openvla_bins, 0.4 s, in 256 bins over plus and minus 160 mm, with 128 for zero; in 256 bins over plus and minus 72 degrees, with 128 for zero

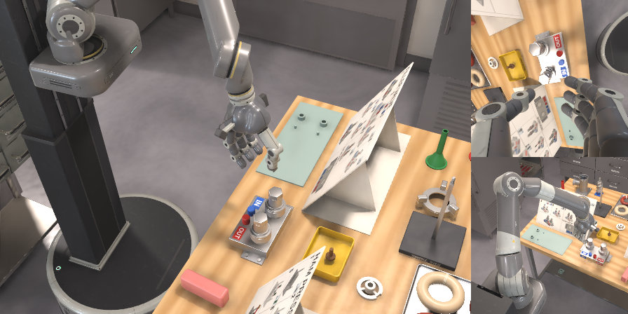R 61 3 1405, 25 78 58, -67 -29 68, 54, tips 0 -40 176, 30 36 178, 0 38 178, -30 36 178. Camera 1206, -4 -71 -70

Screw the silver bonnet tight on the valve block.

120 119 126 121 122 118 89 128 128 128 128 128 128 128 128 128 128 128 128
